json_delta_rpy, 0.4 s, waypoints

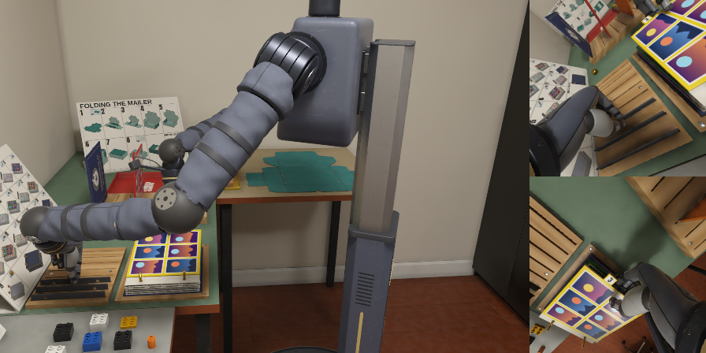R 405 127 66, -42 71 -56, 28 -49 -83, 7, tips 16 35 124, 25 57 125, 7 57 125, -10 43 56, -22 42 51. L 535 345 27, 0 0 -100, -43 90 -1, 0, tips 15 -39 125, 16 -54 126, 6 -43 74, -10 -40 66, -21 -39 60. Base. Camera -174 1056 631, 30 -89 -35, -94 -33 2

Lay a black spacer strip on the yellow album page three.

{"right": {"position": {"x": 16.4, "y": -29.8, "z": 9.7}, "rotation": {"roll": -6.0, "pitch": -3.8, "yaw": -0.3}, "grip": 0.18, "thumb": {"thumb_x": -1.1, "thumb_y": -4.5, "thumb_z": 0.8}, "index": {"index_x": -0.9, "index_y": 6.6, "index_z": 0.1}, "middle": {"middle_x": -0.9, "middle_y": 5.7, "middle_z": 0.5}, "ring": {"ring_x": 0.1, "ring_y": -2.5, "ring_z": 4.9}, "little": {"little_x": 0.8, "little_y": -2.9, "little_z": 4.9}}, "left": {"position": {"x": -0.2, "y": 0.4, "z": 13.7}, "rotation": {"roll": 0.3, "pitch": 0.4, "yaw": 0.5}, "thumb": {"thumb_x": 1.0, "thumb_y": -9.1, "thumb_z": -3.9}, "index": {"index_x": 1.9, "index_y": 10.2, "index_z": -4.1}, "middle": {"middle_x": 0.0, "middle_y": 0.0, "middle_z": -3.0}, "ring": {"ring_x": 0.0, "ring_y": 0.0, "ring_z": -3.0}, "little": {"little_x": 0.0, "little_y": 0.0, "little_z": -3.0}}, "base": {"forward": 0.0, "left": 0.1, "turn_left": 0.0}}
